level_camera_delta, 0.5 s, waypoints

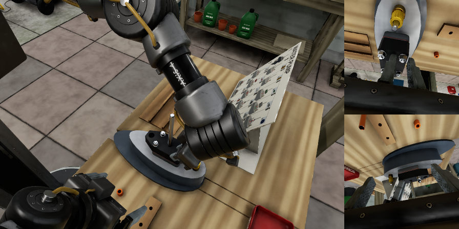R -88 476 160, 35 81 47, -80 0 60, 110. L 43 524 292, -39 88 26, -56 0 -83, 22. Base. Camera 1468, 4 77 63, 100 -5 0

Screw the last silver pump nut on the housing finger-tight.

R500500500500500500500 L501501501500431500500 B500500500
